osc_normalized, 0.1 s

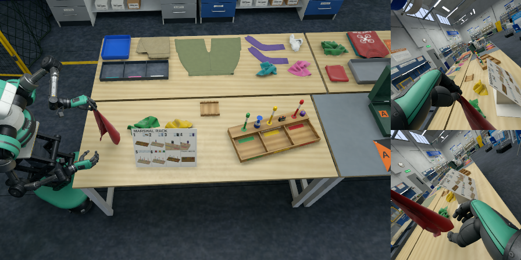R 489 -171 192, 23 93 -30, 97 -25 -2, 36, tips 15 22 125, 21 73 125, 4 73 125, -12 73 122, -28 75 110. L 556 -1 415, 52 1 -85, -80 -34 -50, 0, tips 13 -47 123, 23 -50 126, 4 -50 126, -12 -47 122, -27 -49 110. Base. Camera 1069 -1027 1725, 5 53 -84, 100 -9 0

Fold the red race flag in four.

[0.018, 0.058, -0.036, 0.044, -0.017, 0.042, 0.25, 0.000, 0.000, 0.000, 0.000, 0.000, 0.000, 0.000, 0.000, 0.000, 0.000, 0.000, 0.000, 0.000, 0.000, 0.000, 0.000, 0.000, 0.000, 0.000, 0.000, 0.000, 1.00, 0.000, 0.000, 0.000, 0.000, 0.000, 0.000, 0.000, 0.000, 0.000, 0.000, 0.000, 0.000, 0.000, 0.000, 0.000, 0.000, 0.000, 0.000]
